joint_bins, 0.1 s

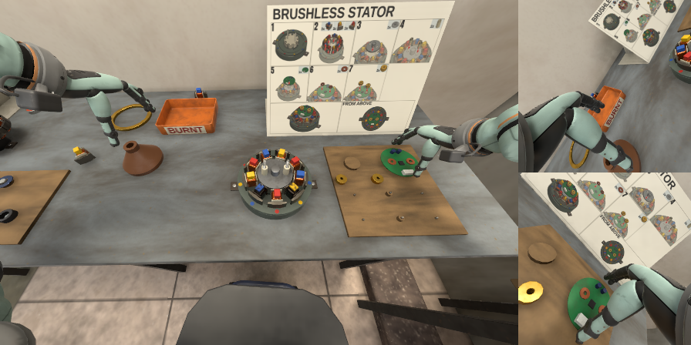R joints 77 105 -65 127 87 -58 66, 501 -340 886, 0 0 -100, 100 7 0, 81, tips 13 -10 103, 20 89 104, 6 90 105. L joints 55 68 4 129 127 -134 89, 463 266 1004, 0 0 -100, -97 26 0, 81, tips 13 10 103, 18 -89 104, 3 -90 105. Torso joints 138. Base. Head 3 41. Camera 215 5 1230, 54 4 -84, 6 -100 -2

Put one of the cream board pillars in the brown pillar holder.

130 128 129 129 131 125 129 243 128 132 128 128 124 128 128 124 128 128 128 128 128 128 128 128 255 128 128 128 128 128 128 128 128 128 128 128 128 128 128 128
